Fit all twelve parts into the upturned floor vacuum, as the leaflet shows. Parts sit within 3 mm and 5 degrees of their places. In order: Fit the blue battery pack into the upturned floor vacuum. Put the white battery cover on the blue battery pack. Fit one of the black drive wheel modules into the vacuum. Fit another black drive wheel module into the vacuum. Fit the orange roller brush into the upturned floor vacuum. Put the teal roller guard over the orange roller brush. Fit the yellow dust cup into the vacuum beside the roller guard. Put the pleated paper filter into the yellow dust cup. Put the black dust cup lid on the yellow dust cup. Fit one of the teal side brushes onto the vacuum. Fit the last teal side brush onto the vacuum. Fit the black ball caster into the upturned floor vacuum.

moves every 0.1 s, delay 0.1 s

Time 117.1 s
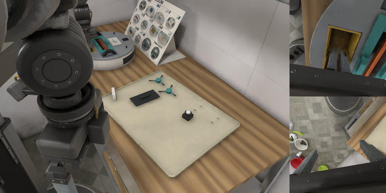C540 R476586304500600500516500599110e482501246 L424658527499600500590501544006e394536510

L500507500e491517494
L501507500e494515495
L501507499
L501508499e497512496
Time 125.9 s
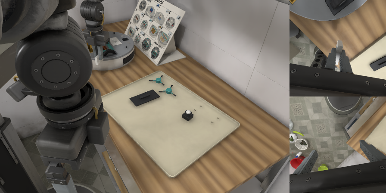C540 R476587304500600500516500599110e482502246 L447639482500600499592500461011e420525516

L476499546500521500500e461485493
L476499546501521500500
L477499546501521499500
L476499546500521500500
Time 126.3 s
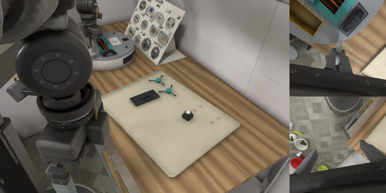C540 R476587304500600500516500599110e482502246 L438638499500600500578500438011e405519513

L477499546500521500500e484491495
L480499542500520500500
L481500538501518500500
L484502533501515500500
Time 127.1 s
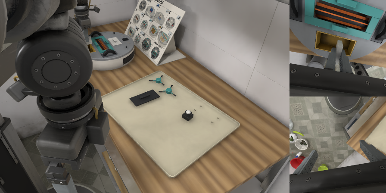C540 R476587304500600500516500599110e482502246 L425640526500600499546499411011e399515511

L498511502e502509502
hold
L500502500
hold
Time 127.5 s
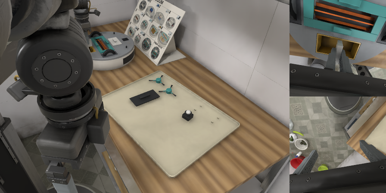C540 R476587304500600500516500599110e483501246 L424644527500600500544500410011e400518512

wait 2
L500499500499500500500
L499499501
L499501501
L499503500
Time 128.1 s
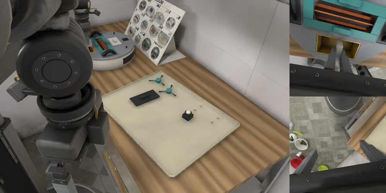C540 R476587304500600500516500599110e483501246 L424644527500600499544499410011e401518512

L500504499
L500505500
L501506500
L500507499
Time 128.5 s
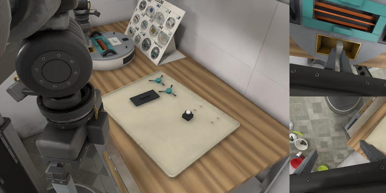C540 R476587304500600500516500599110e483501246 L424645527500600499544499410011e401519513

L500507499
L499507500
L500506500
L500505500
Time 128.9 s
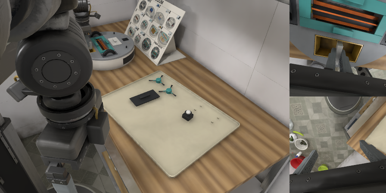C540 R476587304500600500516500599110e483501246 L424648527500600499544499410011e403521513

L500503500
hold
hold
hold
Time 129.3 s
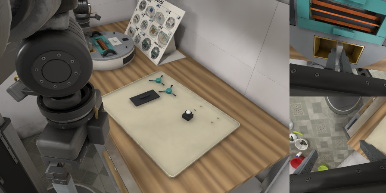C540 R476587304500600500516500599110e483501246 L424649527500600499544499410011e404522513

hold
L500504500
L500508500
L500512500
L500513501e500513500
L500511503501500500500e482521496
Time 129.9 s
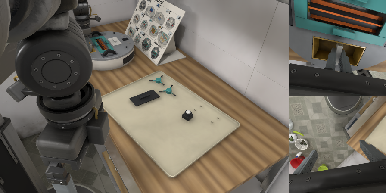C540 R476587304500600500516500599110e483501246 L424652527500600499544499410011e405524514

Re500500500 L500509501e465529491
L499507499500500500500e470525491
L499508499
L500508500e495511498
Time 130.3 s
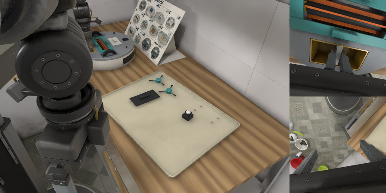C540 R476586304500600500516500599110e482501246 L424655527500600500544500410011e396533511

L500506500500500500500
Le495510497
L500507500
hold
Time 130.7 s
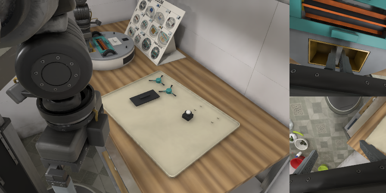C540 R476587303500600501516499599110e482502246 L424656527500600500544500410011e394535511

hold
hold
L500503500
L501500500
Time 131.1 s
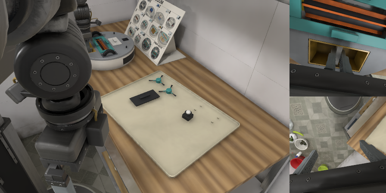C540 R476587304500600500516500599110e483502246 L424656527500600500544500410011e394536510

L501498500
L501496499
L500496499
hold
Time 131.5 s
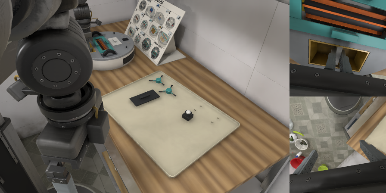C540 R476587304500600500516500599110e483501246 L424656527500600499544499410011e394535510

hold
hold
hold
L501502500
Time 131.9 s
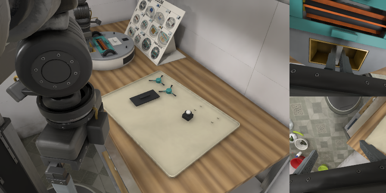C540 R476587304500600500516500599110e483501246 L424655527500600500544500410011e393534510

L501504500
hold
hold
hold
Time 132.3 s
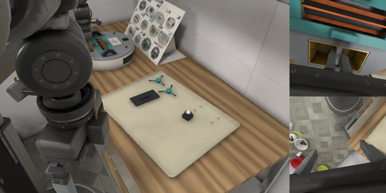C540 R476587304500600500516500599110e483501246 L424656527500600499544500410011e394535510

L500500499500500500521
hold
hold
hold
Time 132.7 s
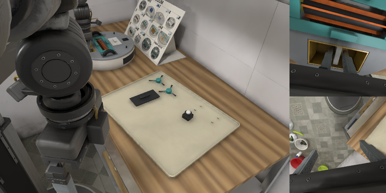C540 R476587304500600500516500599110e483501246 L425656527500600499544500410031e394535510

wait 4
L500497500
L500492500
L500484500
L500476500
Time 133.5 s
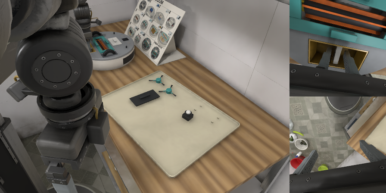C540 R476587304500600500516500599110e483501246 L425655527500600499544500410032e394534510

L500467499e488477497
L500463498
L503466496
L508473491
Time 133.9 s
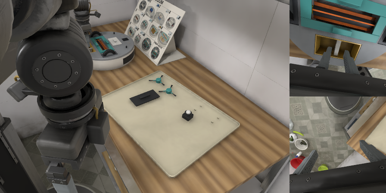C540 R476587304500600500516500599110e483501246 L425646527500600500544500410032e390526509

L515483483499499500500
L522491476
L530497467500499500500e512505505
L536500460500499500500
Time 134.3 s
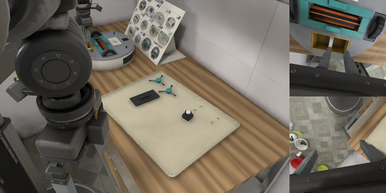C540 R476587304500600500516500599110e483501246 L430636521500600499545499411032e390521509

L539501456
L539503455500499500500e535512511
L540503455500499500500
L541502455500498500500
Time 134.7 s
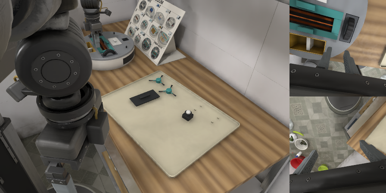C540 R476587304500600500516500599110e483501246 L443637506500600500546500411032e399524512

L540501456e553512508
L539502456
L540502456499499500500
L540501456
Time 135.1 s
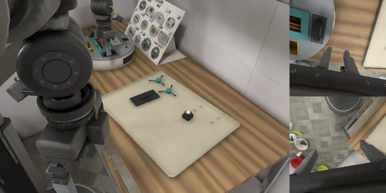C540 R476587304500600500516500599110e482502246 L459638489500600500547500412032e419529515

L540501457500498500500
L540501456
L540501456
L539502456500499500500e569506477
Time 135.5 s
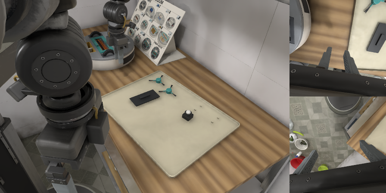C540 R476587304500600500516500599110e482501246 L474638472500600500549500413032e445533513

L538502456
L537502457500498500500e563503469
L535504460
L532505464
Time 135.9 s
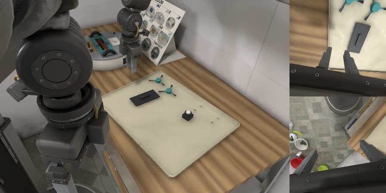C540 R476587304500600500516500599110e483501246 L488639455500600500550500414032e470535503

L525511470
L519519477
L512527487
L507533494500499500500
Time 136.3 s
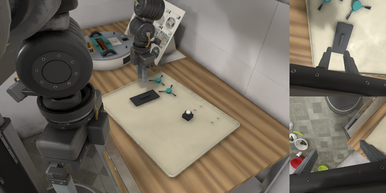C540 R476587304500600500516500599110e482501246 L499643443500600500551500414032e485539492

L504532498
L502528499e505514492
L501519500
L500512500
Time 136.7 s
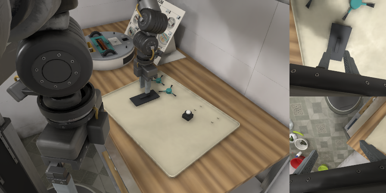C540 R476587304500600500516500599110e483501246 L501655442499600500552500414032e489546487

L500506500
hold
hold
hold
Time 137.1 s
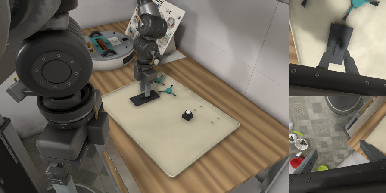C540 R476587304500600500516500599110e483501246 L501658441500600500552500414032e489548486

L500502500
L500505501
L499510501500501499500
L499513501
L499513501
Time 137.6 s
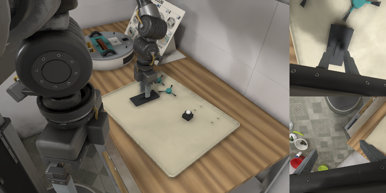C540 R476587304500600500516500599110e483501246 L501660442500600500552500414032e489549486

L500509500
hold
hold
hold
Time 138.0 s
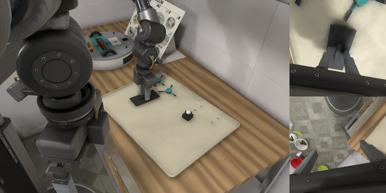C540 R476587304500600500516500599110e483501246 L501664442500600500551500414032e489551485

L499500501500500500468
hold
hold
hold
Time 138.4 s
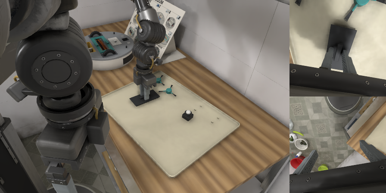C540 R476587304500600500516500599110e483501246 L501664442501600500551500414016e489551486

hold
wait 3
L500496499
L500491499
L501482499
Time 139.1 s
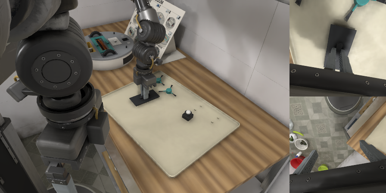C540 R476587304500600500516500599110e483501246 L501664442500600500551500414011e489551486

L500475500
L499466501
L498460503500499500500e496475511
L496459506500497500500
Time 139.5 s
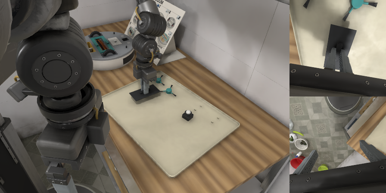C540 R476587304500600500516500599110e483501246 L501657442501600500551499414011e488546488

L492464511500495501500
L485472517500491501500
L479482523500488501500
L473491529500485500500
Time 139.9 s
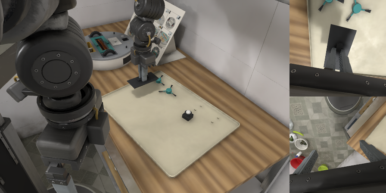C540 R476587304500600500516500599110e482501246 L498641446501600499556499417011e483537495

L469496533500483500500
L466500537500481500500
L465501539500480500500
L463500540500480500500
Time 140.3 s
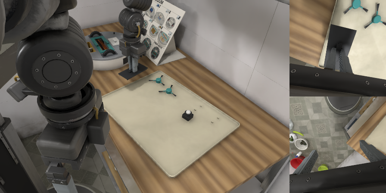C540 R476587304500600500516500599110e482502246 L487639458501600499573499431011e466536505

L462499540501480501500
L462498540501480501500
L462498539500479500500
L463499540500480500500
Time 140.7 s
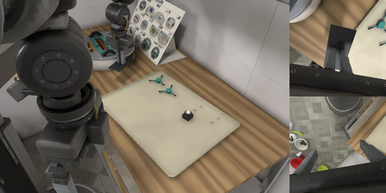C540 R476587304500600500516500599110e482502246 L473638473500600500588500453011e443533514

L463500541500480500500
L463500541500480500500
L462500540500480500500e444491496
Re501499501 L462500540500480500500
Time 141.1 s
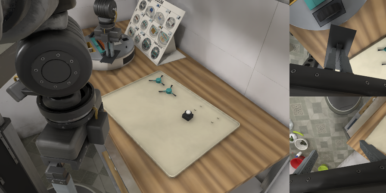C540 R476587304500600500516500599110e482502246 L461638486500600500597500475011e420529516

L462499541501480500500e451494492
L464498541501480500500
L464502540500480500500
L464500540500480500500e467495490
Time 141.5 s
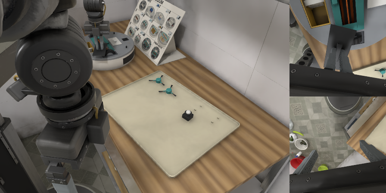C540 R476587304500600500516500599110e482501246 L445638504500600500600500505011e401526513

L465498539500481500500
L469498534501482500500
L473500529501485501500
L479504523501488501500e489504496
